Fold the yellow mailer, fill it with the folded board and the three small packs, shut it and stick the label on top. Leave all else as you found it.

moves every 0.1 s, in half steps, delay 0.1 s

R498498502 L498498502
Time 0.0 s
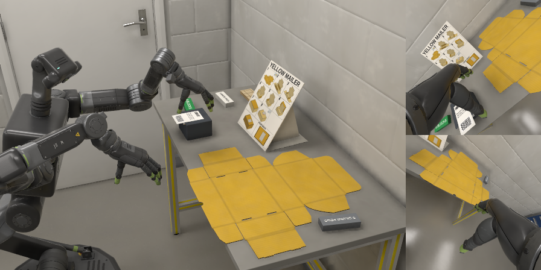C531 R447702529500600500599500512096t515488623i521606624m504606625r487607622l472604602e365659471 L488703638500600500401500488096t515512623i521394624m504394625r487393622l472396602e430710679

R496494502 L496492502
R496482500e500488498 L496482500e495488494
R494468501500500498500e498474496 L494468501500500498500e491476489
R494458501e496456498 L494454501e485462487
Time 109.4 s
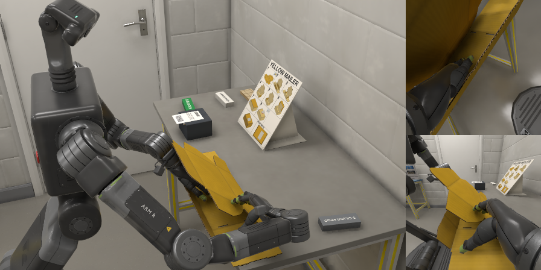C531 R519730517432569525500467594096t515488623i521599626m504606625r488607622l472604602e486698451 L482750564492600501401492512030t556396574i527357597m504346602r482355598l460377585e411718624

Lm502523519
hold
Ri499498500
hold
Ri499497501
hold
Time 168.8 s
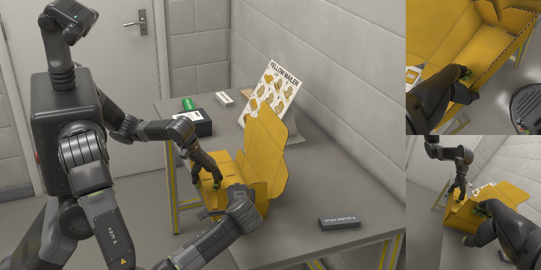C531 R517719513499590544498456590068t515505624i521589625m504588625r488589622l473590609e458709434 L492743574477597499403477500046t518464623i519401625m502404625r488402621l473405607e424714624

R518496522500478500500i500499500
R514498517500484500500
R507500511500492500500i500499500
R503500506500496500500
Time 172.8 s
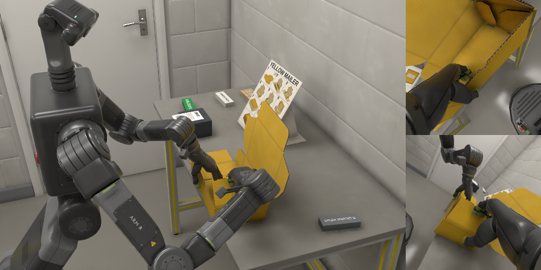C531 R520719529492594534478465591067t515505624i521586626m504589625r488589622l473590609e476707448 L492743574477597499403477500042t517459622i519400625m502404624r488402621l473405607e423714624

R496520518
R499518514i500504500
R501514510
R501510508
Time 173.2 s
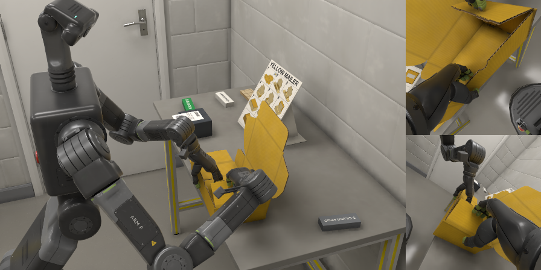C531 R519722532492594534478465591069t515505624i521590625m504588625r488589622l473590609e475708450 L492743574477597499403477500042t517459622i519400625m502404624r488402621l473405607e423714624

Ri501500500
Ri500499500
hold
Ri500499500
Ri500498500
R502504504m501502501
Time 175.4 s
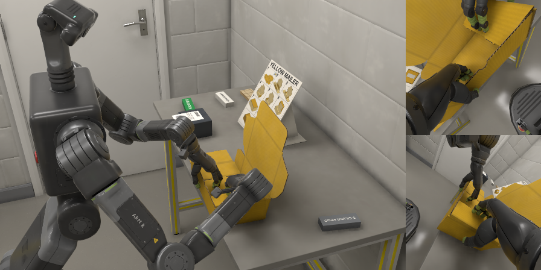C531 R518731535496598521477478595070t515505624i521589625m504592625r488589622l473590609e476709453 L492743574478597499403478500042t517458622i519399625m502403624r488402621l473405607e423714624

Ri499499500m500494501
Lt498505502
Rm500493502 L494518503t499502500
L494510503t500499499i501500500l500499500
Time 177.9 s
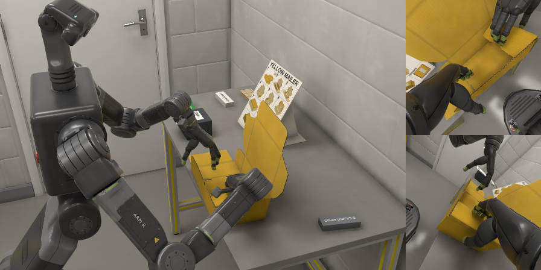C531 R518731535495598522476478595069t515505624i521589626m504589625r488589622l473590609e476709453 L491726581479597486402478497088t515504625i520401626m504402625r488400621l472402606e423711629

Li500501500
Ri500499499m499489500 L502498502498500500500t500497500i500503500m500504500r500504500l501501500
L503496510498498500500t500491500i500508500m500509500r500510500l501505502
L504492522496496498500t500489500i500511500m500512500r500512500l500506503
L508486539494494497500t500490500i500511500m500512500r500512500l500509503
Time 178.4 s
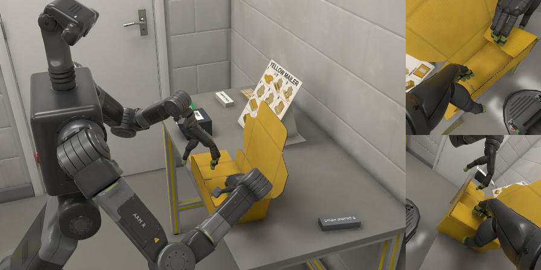C531 R518731535495598522476478595068t515505624i521588625m504589625r488589622l473590609e476709453 L491725582479597485402479496079t515500625i521406626m504407625r488407621l472404606e423711630

Ri500500501 L511480555491492495500t500490500i500510500m500512500r500512500l500512502
L519476571491490493500t500490500i500511500m500512500r500512500l500514501
L525476578487488491500t500490500i500511500m500512500r500512500l500511500
L531482577487488491500t500491500i500511500m500505500r500505500l500510500
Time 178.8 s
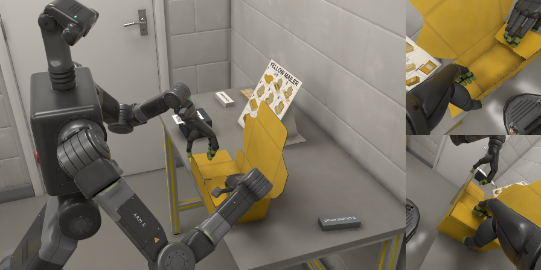C531 R518731535495598522476478595068t515505624i521588626m504589625r488589622l473590609e476709453 L493722592484596479402482492050t515487625i521421626m504423626r488423622l472419610e418709635

L537486573487488491500t500491500i500506500m500505500r500504500l500504500
Ri500501500 L544492564487486491500t500496499i500504499m500503499l500504500
Rm500489501 L549498556487486491500t500500499i500501500m500501500r500501500l500500499
Ri500501499 L555504551489486493500t500497500i500502500m500501500r500501500l500502500
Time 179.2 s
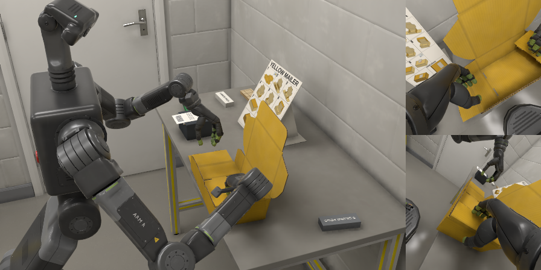C531 R518731536495598521476478595068t515505624i521588626m504589625r488589622l473590609e476709453 L500719606492595469402487485030t515476625i521431625m504431625r488430622l472428609e415707639

L563508548491484493500t501487497i500507498m500503499
L568514544491484495500t500501500i500500499m500501500
Rm499489501 L568518538493486495500t499503500i500498500
Ri500499501 L563518532493488495500t499505501i500496501
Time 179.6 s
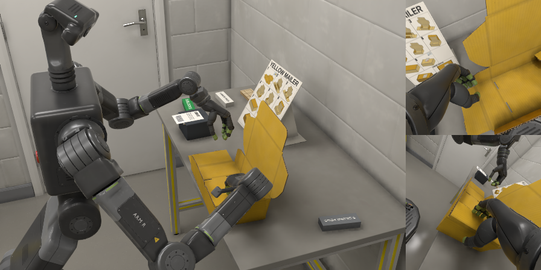C531 R518731536496598521476478595068t515505624i521589625m504589625r488589622l473590609e476709453 L512720616500592461403490476020t516470623i521436624m504433625r488431621l472429609e418706638

L552516521496490496500t500501501
L537512513498492498500
L525508506
L512504503500498498500
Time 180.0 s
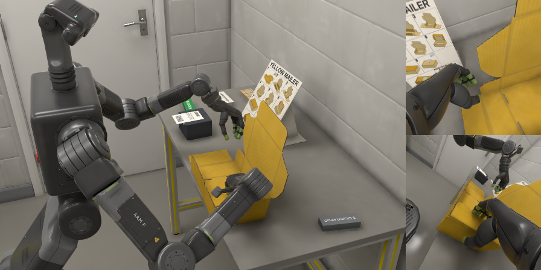C531 R518731536495598521476478595068t515505624i521588626m504588625r488589622l473590609e476709453 L522723621505591458405491470028t515475624i521432625m504432625r488431621l472429609e424706636

hold
hold
hold
Ri500500499 L506504495
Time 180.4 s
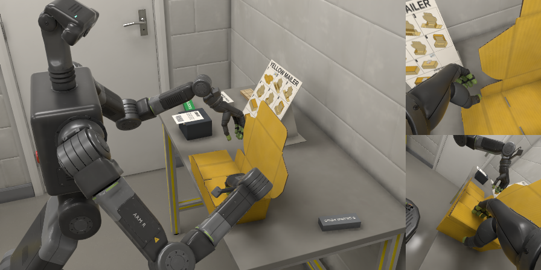C531 R518731536495598521476478595068t515505624i521588626m504588625r488589622l473590609e476709453 L523724621506591458405492469028t515475625i521432625m504432625r488431621l472429609e425706635

L509510493
L513520489
L515528485
Ri500500501 L514536481
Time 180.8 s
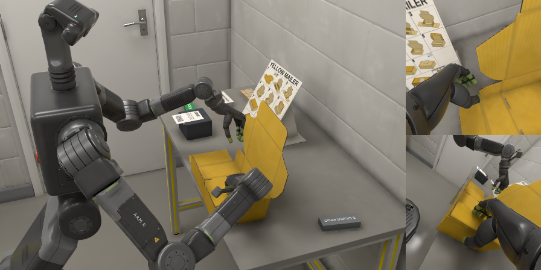C531 R518731536495598521476478595068t515505624i521588625m504588625r488589622l473590609e476709453 L525727620506590458405492469028t515475625i521432625m504432625r488431621l472429609e425706634

L512540479502500502500
L508540479
L506538479
L503530486
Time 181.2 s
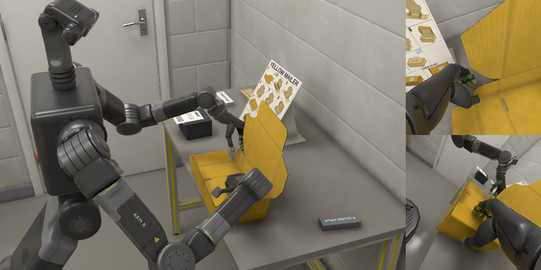C531 R518731535495598521476478595068t515505624i521588626m504589625r488589622l473590609e476709453 L527734616505591459405491469028t515475625i521432625m504432625r488431621l472429609e426709631

L501518490
L500508496
Rm499489500
hold
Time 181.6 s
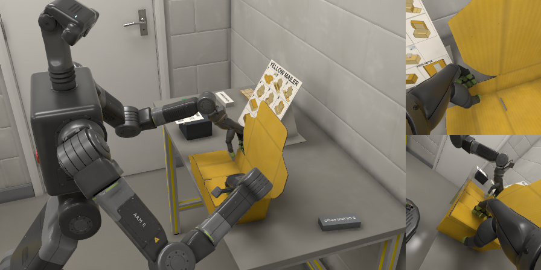C531 R518731535495598521476478595068t515505624i521588626m504589625r488589622l473590609e476709453 L527738614505591459405491469028t515475625i521432625m504432625r488431621l472429609e425710629

hold
L500498500500498500500t500494500i500504500m500505500r500505500l500505500
Ri500500499 L498496498502494500500
L494498497502486500500i500504500r500505500l500504500
L489498493504480502500t500497499i500501500
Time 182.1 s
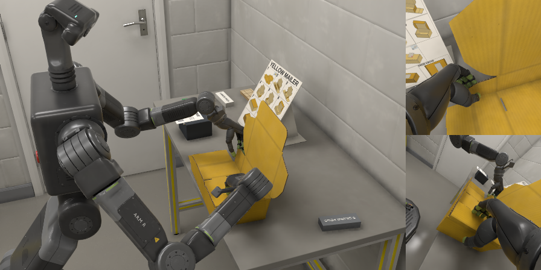C531 R518731536495598521476478595068t515505624i521588625m504588625r488589622l473590609e476709453 L526737614507591459406492466019t515470625i521435625m504436625r488435622l472434610e425711629

Rm499490501 L487498491506476501500t501490497i500505499m500503499
L485496489508472501500t500499500i500501500m500501500
L485496489508468501500t500495498i500503499m500502499
Ri500500501 L485494489506468501500t499505502i500499501m500499501
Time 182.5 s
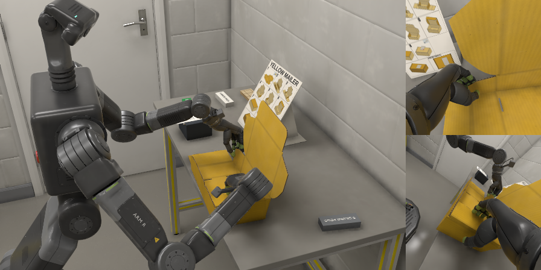C531 R518731536495598521476478595068t515505624i521588625m504588625r488589622l473590609e476709453 L523737613513593465414493450011t516465623i521438625m504438625r488437622l472435610e422714627

L487496487506468503500t499504501
L487496487508468503500
L487496485508468503500m500501499
Rm499490500 L486496483508468503500t500501500
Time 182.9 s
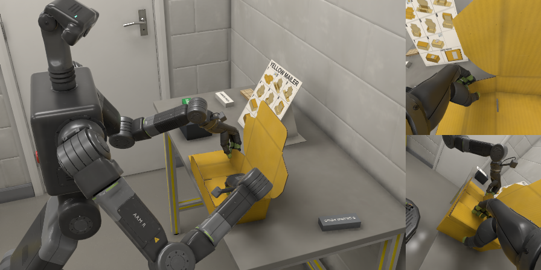C531 R518731535495598521476478595068t515505624i521588626m504589625r488589622l473590609e476709453 L520736611519595474427495431016t515468624i521437626m504436626r488437622l472435610e421717621

L488496481508466503500m500502499
Ri500500499 L490496481508468503500
L490496481508468501500
L490494481508468501500m500503499
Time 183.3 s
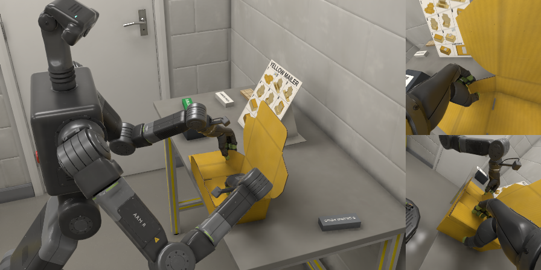C531 R518731535495598521476478595068t515505624i521588625m504589625r488589622l473590609e476709453 L517735608522596483445498416017t515469624i521437626m504436626r488437622l472435610e423719614

L492496481506472501500e517502472
L494496482506478503500m501503499
Ri500500501 L497498486504484504500
L499500490502490502500
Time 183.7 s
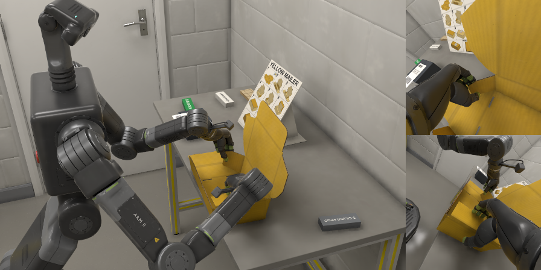C531 R518731535495598521476478595068t515505624i521589625m504589625r488589622l473590609e476709453 L515734605524597492461502408016t515469624i521438626m504438625r488437622l472435610e426720608

Rm499489501 Lm500502499
hold
hold
Lt500496500i500506500m499500500r500505500l501506500
hold
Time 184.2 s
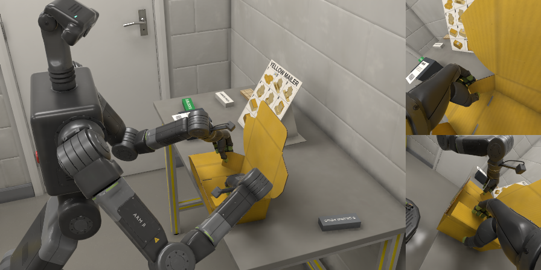C531 R518731535495598521476478595068t515505624i521589626m504589625r488589622l473590609e476709453 L515734604524597493464502407016t515469624i521438626m504438625r488437622l472435610e427720606

Ri500499499 Lt500496500m500499500r500505500l500506500
Lt500496500i500500499r500505500l500506500
Lt500496500r500505500l500506500
Lt500496500r500505500
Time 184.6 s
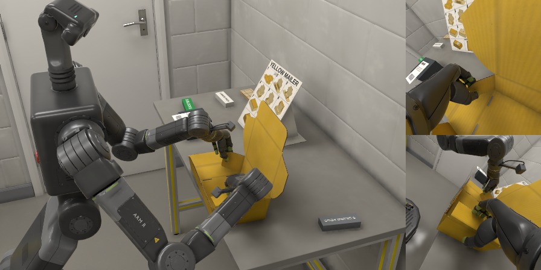C531 R518731535495598521476478595068t515505624i521588625m504589625r488589622l473590609e476709453 L515734604524597493464502407010t515464624i521441626m504437625r488444622l472443610e427720606

Ri500500501m500489501 Lt500496500r500504500
Lt500496500r500502500
Lt500498499i500503499r500495500l500495500
Lt501488495i499508497m500503499r500495500
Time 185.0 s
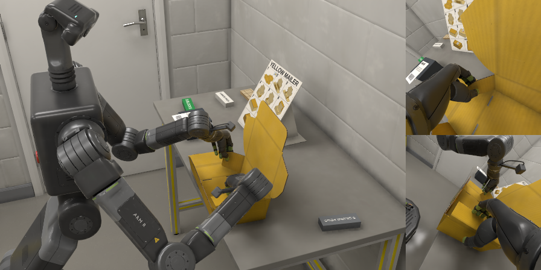C531 R518731535495598521476478595068t515505624i521588626m504589625r488589622l473590609e476709453 L515735604524597493464502407006t515459624i521439626m504437625r488449622l472447610e427720606

Lt503477489i499515495m500506498
Lt504471483i499518492m500509496
Ri500500499m499488500 Lt504474485i499519492
Li499520492l500501500
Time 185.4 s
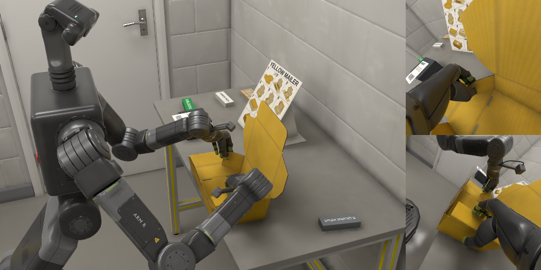C531 R518731535495598521476478595068t515505624i521588626m504589625r488589622l473590609e476709453 L515735604523597493464502407000t515452622i521441625m504439624r488444622l472442610e427720606

Lm501508497
Li498520491
Ri500500501
hold
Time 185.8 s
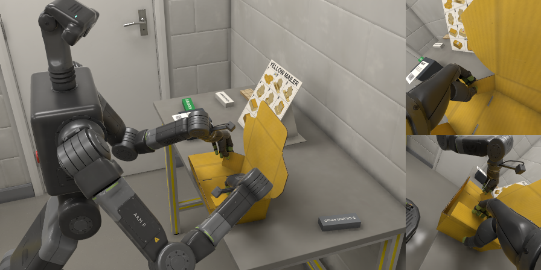C531 R518731536495598521476478595068t515505624i521588625m504588625r488589622l473590609e476709453 L515735604524597493464502407000t516452622i521441625m505440624r488444622l472443610e427720606

hold
R504512496
R506506497
R510494499494502501500
R512480501
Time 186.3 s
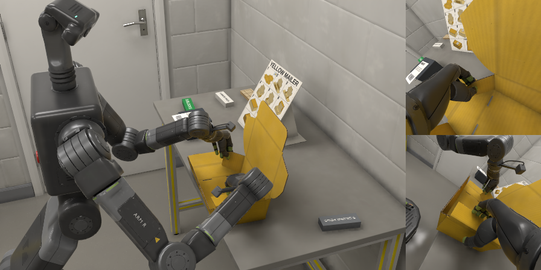C531 R519731535495598521476479595066t515505624i521588626m504586625r488589622l473590609e476709453 L515735604523597493464502407000t515452622i520441625m505439624r488444622l472443610e427720606

R510468501498502500500m499495500
R504460502500504500500m500499500
R503458492m500503500 L498498500
R504462482500504500500m500505500 Lt505476487m500509496
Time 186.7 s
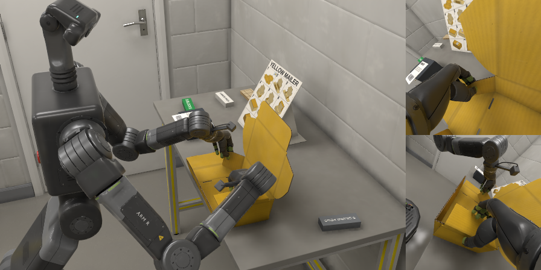C531 R521726535495598520478479595064t515504624i521588626m503578626r488589622l473590609e479707453 L516735604523597493464502407000t515452622i520441625m505439625r488444622l472443610e427720606

R505468471500504500500m500506500
R505476469500504500500m501506500
R504482474m501505500
R500490482
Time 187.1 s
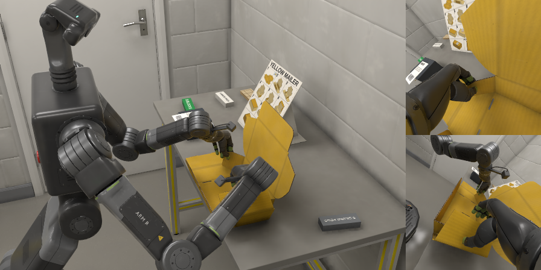C531 R522719531496598520480479596067t515505624i521588626m503585626r488589622l473590609e480704450 L516735604523597493464502407000t515453622i520442625m504439625r488444622l472443610e427720606

R497494490m500502500
hold
hold
hold
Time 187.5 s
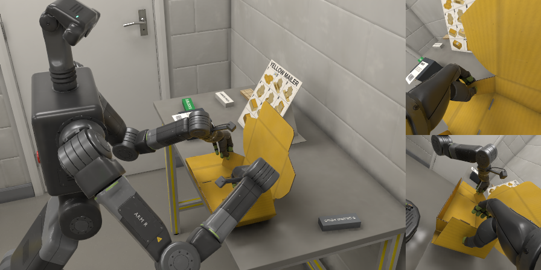C531 R522718528496598520481479596068t515505624i521588626m504588625r488589622l473590609e479703448 L516735604523597493464502407000t515453622i520442625m504439625r488444622l472443610e427720606

hold
hold
R496496500
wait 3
R497500494500502500500
R499498486 L498498500502500498500
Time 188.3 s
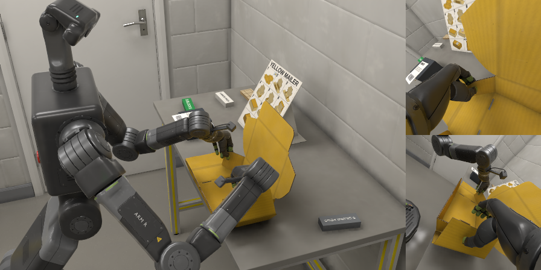C531 R522718528496598520481479596068t515505624i521588626m504588625r488589622l473590609e479703448 L516735604523597493464502407000t515453622i520442625m504439625r488444622l472443610e427720606

R502498474502504500500e487502485 L496500500502500496500
R503496464502506500500 L494502501501500494500
R503494451502510502500 L492502501501500492500
R504492441502512500500 L492504499503500490500t505477487m500510495
